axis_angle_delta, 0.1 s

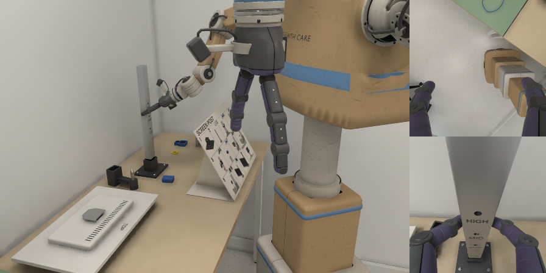R 400 -647 1035, 71 -49 -50, -57 -82 0, 33, tips 0 -26 145, 0 23 146. L 351 347 1274, 0 0 -100, 0 -100 0, 126, tips 0 75 146, 0 -74 147. Base. Camera 529 747 1447, -24 -90 -36, -96 27 -3

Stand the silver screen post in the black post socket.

right position: 0.2 -0.1 -0.5; gripper: 1.8; thumb: 0.0 3.2 -1.5; index: 0.0 -4.5 -2.6
left position: 0.0 0.0 0.0; rotation: -0.87 -0.50 -0.02 0.1
